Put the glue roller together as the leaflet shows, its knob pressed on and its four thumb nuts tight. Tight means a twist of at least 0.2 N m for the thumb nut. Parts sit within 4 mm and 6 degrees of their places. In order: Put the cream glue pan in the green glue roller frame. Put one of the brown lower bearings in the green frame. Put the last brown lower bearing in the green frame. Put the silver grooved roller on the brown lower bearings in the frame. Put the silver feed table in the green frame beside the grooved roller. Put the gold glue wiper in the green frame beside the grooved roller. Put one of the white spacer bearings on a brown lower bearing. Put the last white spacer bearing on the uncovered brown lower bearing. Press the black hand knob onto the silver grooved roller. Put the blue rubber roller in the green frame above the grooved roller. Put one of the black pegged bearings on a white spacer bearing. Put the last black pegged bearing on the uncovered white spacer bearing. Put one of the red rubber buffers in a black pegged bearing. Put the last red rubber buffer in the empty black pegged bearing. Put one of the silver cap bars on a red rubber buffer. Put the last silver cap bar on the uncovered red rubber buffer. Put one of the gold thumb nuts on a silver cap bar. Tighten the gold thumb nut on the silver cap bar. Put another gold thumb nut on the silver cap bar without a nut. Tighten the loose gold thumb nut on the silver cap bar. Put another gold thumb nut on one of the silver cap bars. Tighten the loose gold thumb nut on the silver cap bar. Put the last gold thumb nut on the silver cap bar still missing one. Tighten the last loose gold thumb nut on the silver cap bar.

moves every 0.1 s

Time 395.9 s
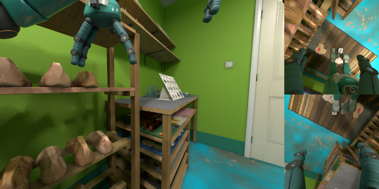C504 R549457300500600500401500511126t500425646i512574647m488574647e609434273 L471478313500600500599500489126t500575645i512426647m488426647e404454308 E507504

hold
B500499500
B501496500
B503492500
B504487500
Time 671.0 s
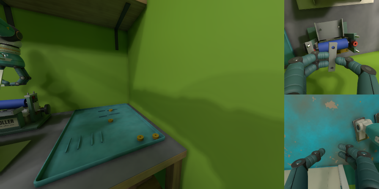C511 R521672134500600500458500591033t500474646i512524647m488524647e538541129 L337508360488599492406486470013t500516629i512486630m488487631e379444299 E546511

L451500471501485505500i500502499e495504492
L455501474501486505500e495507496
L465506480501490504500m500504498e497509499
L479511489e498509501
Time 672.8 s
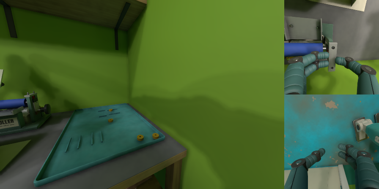C511 R521672135500600500458500591033t500474646i512524647m488524647e539540129 L319514349483598489414480453013t500516629i512486630m488487631e376450298 E546511

L500506499
L501505500500500500500
L500507500
L500509499
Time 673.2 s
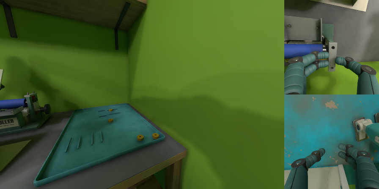C511 R521672135500600500458500591033t500474646i512524647m488524647e539541129 L319517349484598489414481453013t500516629i512486630m488487631e376452299 E546511

L500510500
L500508500
hold
hold
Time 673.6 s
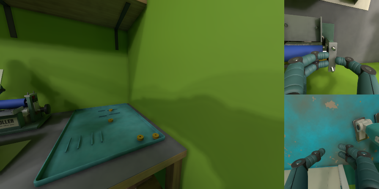C511 R521672135500600500458500591033t500474646i512524647m488524647e539541129 L319521349484598489414481453013t500516629i512486630m488487631e376453299 E546511

hold
L500500500t500498498i500501500m500502499
Lt500501500i500501500m500501500
Lt500502500i500498500m500498500
Lt500503500i500497500m500497500
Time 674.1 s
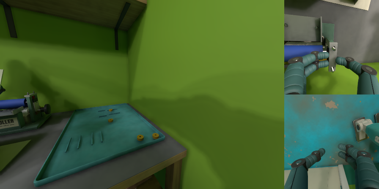C511 R521672135500600500458500591033t500474646i512524647m488524647e539540129 L319521349484598489414481453015t500518629i512486631m488486631e376453299 E546511

Lt500504500i500495500m500495500
Lt500506500i500492500m500491500
hold
hold
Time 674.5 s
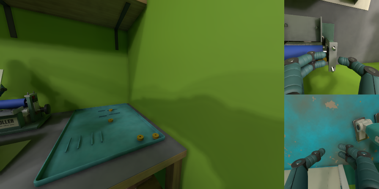C511 R521672135500600500458500591033t500474646i512524647m488524647e539540129 L319521349484598489414480453029t500523629i512478631m488478631e376453299 E546511

Lt500501501
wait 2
Lm500500499
L500495500
L500485501500501500500
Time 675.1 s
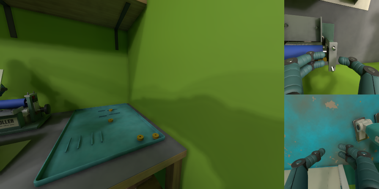C511 R521672135500600500458500591033t500474646i512524647m488524647e539541129 L319520349484598489414480453030t500524630i512477631m488477631e376453299 E546511

L505479505500503499500
L514478512500505499500
L527481524500507499500
L540487537500509499500
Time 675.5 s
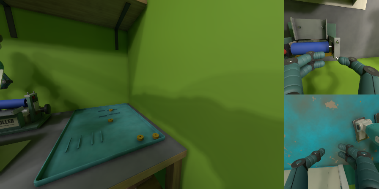C511 R521672135500600500458500591033t500474646i512524647m488524647e539541129 L325511355484598490411482459030t500524630i512477631m488477630e378448300 E546511

L548493543500510499500e512497518
L550497542500510499500e512500518
L551499539501510498500
L552502535500510498500
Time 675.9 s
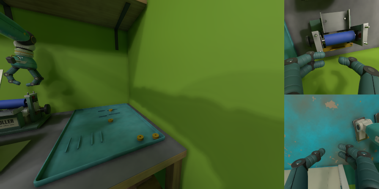C511 R522672135500600500458500591033t500474646i512524647m488524647e539541129 L347509373485599493405483473030t500524630i512477631m488477630e384446308 E546511

L554506532500511499500
L557511529501513499500
L557515525501514498500
L558519523501515498500
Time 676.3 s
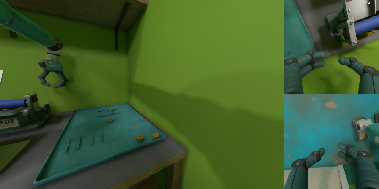C511 R521672135500600500458500591033t500474646i512524647m488524647e539541129 L371513386485599496401485492030t500524630i512477631m488477630e390446315 E546511

L560522520501514499500
L561523518501513499500
L559523517501512499500
L556523518501511499500
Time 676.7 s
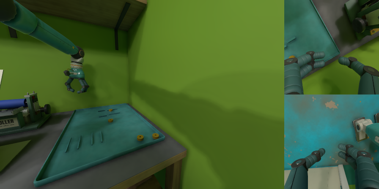C511 R521672135500600500458500591033t500474646i512524647m488524647e539541129 L397523394486599500402486511030t500524630i512477631m488477630e397448322 E546511

L557523518501512499500e530506523
L559522517500512500500e533507522
L558518517501512500500e533509520
L550520515501511500500e533511520
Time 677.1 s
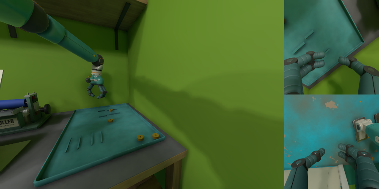C511 R521672134500600500458500591033t500474646i512524647m488524647e539541129 L422533402486599503405486529030t500524630i512477631m488477630e411452332 E546511

L539517514501509499500e529512515
L524517509
L511515504
hold
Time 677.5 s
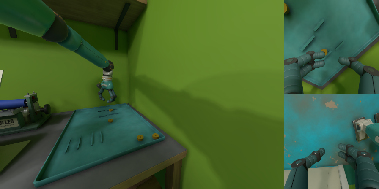C511 R521672134500600500458500591033t500474646i512524647m488524647e538541129 L434540407487599504408486536030t500524630i512477631m488477630e420457337 E546511

L500501500
hold
hold
Lt500502502i500498502m500498502
Lt500512511i500487511m500488511
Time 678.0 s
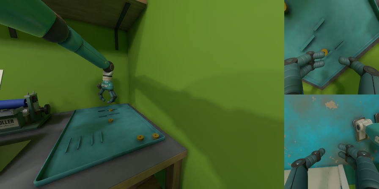C511 R521672134500600500458500591033t500474646i512524647m488524647e538541129 L434540407487599505408487536033t500525631i512476632m488475632e420457337 E546511

Lt500528517i500469517m500469517
Lt500540513i500461513m500462513
Lt500537504i500468505m500468505
Lt500523499
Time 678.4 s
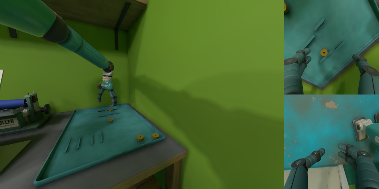C511 R521672134500600500458500591033t500474646i512524647m488524647e538541129 L434540407487599505408487536117t500569647i512434648m488435648e420457337 E546511

Lt500511498i500489498m500488499
hold
hold
Lt500489500i500509500m500510500
Lt500487500i500512500m500512500
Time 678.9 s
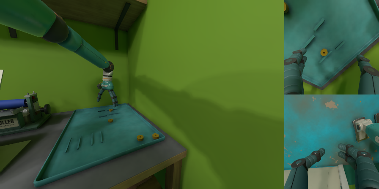C511 R521672134500600500458500591033t500474646i512524647m488524647e538541129 L434540407487599505408487536126t500572646i512430647m488429647e420457337 E546511

Lt500488500i500512500m500511500
Lt500492499i500511499m500510499
Lt500494500i500511500m500511500
Lt500495500i500512500m500511500
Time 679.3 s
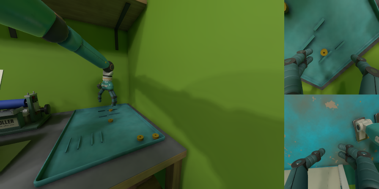C511 R521672135500600500458500591033t500474646i512524647m488524647e538541129 L434540407487599505408487536096t500558646i512446646m488444647e420457337 E546511

Lt500494500i500513500m500511500
Lt500493500i500512500m500511500
Lt500492500i500512500m500511500
Lt500492500i500512500m500512500
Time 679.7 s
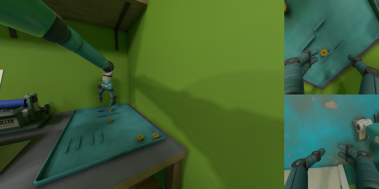C511 R521672135500600500458500591033t500474646i512524647m488524647e538541129 L434540407487599505408487536075t500551646i512460647m488457647e420457337 E546511

Lt500491500i500512500m500512500
Lt500491500i500512500m500512500
Lt500491500i500505500m500512500
Lt500488500i500505500m500506500
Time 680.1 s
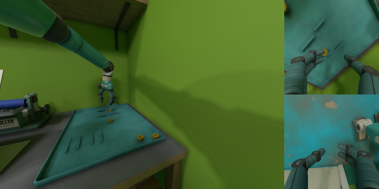C511 R521672135500600500458500591033t500474646i512524647m488524647e538541129 L434540407487599505408487536050t500540646i512473647m488472647e420457337 E546511

Lt500488500i500504500m500505500
Lt500488500
Lt500494498i500507498m500508498
Lt500497500i500501500m500501500
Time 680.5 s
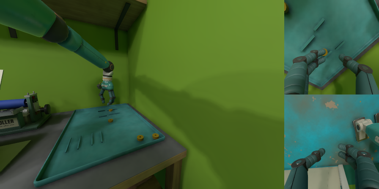C511 R521672135500600500458500591033t500474646i512524647m488524647e538541129 L434540407487599505408487536032t500526645i512478646m488477647e420457337 E546511

Lt500493498i500504499m500505498
Lt500486496i500508498m500508497
Lt500500501i500498501m500498501
Lm500495502
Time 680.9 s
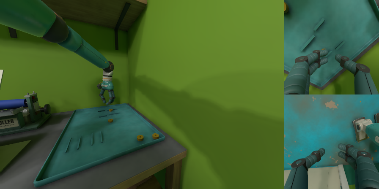C511 R521672135500600500458500591033t500474646i512524647m488524647e538541129 L434540407487599505408487536017t500517643i512483645m488483645e420457337 E546511

L500506500
L499516500
L498521501500500501500
L498518501
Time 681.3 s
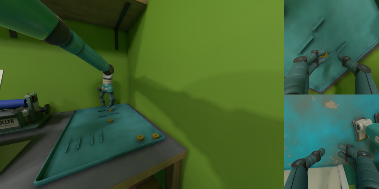C511 R521672134500600500458500591033t500474646i512524647m488524647e538541129 L434546407487599505408486536030t500524646i512478647m488478647e422460338 E546511

L499514500
L500510500
L500507500
L499506500
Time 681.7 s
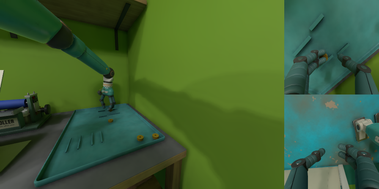C511 R521672135500600500458500591033t500474646i512524647m488524647e538541130 L434550407487599505408486536029t500524646i512477647m488479646e423462339 E546511

L498506499
L497506497m500496502
L495505494500500501500
L494505491m500494503
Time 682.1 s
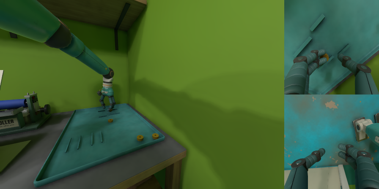C511 R521672134500600500458500591033t500474646i512524647m488524647e538541130 L433550406488599506408486536028t500524646i512477647m488481645e421461338 E546511

L494505491m500493504
L495504492m500492504
L496501494m500490504
L497496497
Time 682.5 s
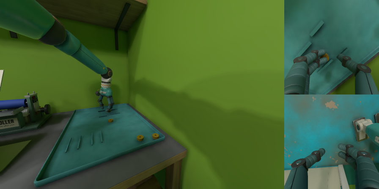C511 R521672135500600500458500591033t500474646i512524647m488524647e538541130 L432550404488599506408486536028t500524646i512477647m488481645e418459337 E546511

L500492499499496500500m500489503
L505488501500489497500
L509488503500480494500m500502499
L511491503499471492500m500505498
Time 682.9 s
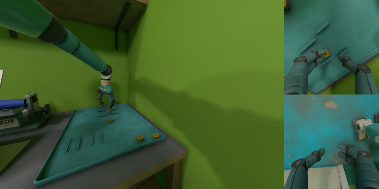C511 R521672135500600500458500591033t500474646i512524647m488524647e538541129 L434545404491600504402491520033t500524646i512477647m488471648e418458336 E546511

L510495504498470492500m500506498
L507497503498477494500
L504498502499487497500
L502499501500495499500
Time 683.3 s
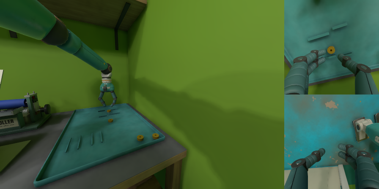C511 R522672135500600500458500591033t500474646i512524647m488524647e538541129 L437544405499600500401499486030t500524646i512477647m488477647e420459337 E546511

hold
hold
L500500500500500500500
L499504499t500501500i500499500m500499500
L499512498
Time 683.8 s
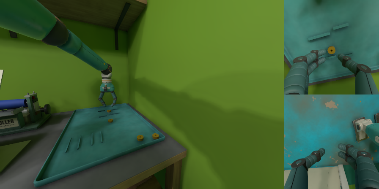C511 R521672135500600500458500591033t500474646i512524647m488524647e538541129 L437545405500600500401500485031t500525646i512477647m488477647e420459337 E546511

L499519498i500499500
L499521499
L499517500
L499512500
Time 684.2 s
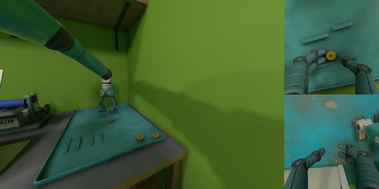C511 R521672135500600500458500591033t500474646i512524647m488524647e538541129 L437553404500600500401500485032t500525646i512476647m488476647e421463338 E546511

L499507500
hold
L500503501500500500500
hold
Li500499500
Lt500491500i500508500m500508500
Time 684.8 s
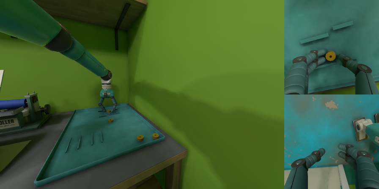C511 R521672135500600500458500591033t500474646i512524647m488524647e538541130 L437553404500600500401500485032t500525646i512476647m488476646e421464338 E546511

Lt500494498i500504499m500504499
L500503500t500482493i500513496m500513496
Lt500473487i500521492m500520492
Lt500474487i500523491m500521492
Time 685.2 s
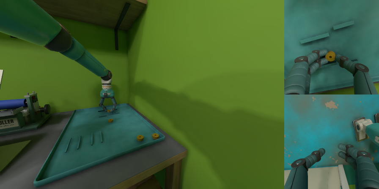C511 R521672135500600500458500591033t500474646i512524647m488524647e538541129 L437554404500600500401500485014t500515643i512482645m488485645e421464338 E546511

Li500523491m500518493
Lt500477488
hold
L499496499
L498487498500499500500e497489499
